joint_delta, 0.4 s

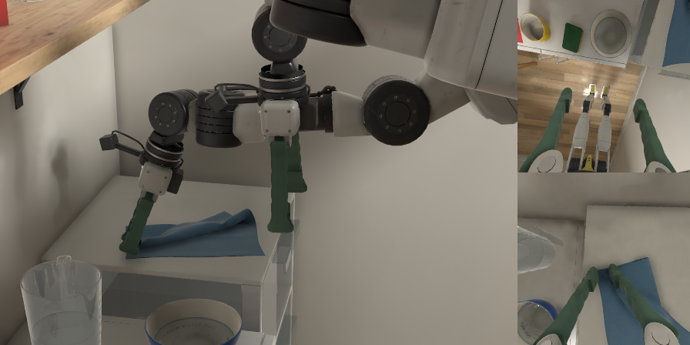R joints 73 -12 4 40 22 -71 -29, 807 -179 905, 34 8 -94, 22 -98 -1, 22. L joints 121 1 -98 83 -84 15 172, 508 0 1082, -6 0 -100, 0 -100 0, 124. Torso joints 522. Camera 351 1104 1582, 17 -91 -38, -98 -18 1

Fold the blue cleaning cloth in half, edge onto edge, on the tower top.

R498500496509504493499500
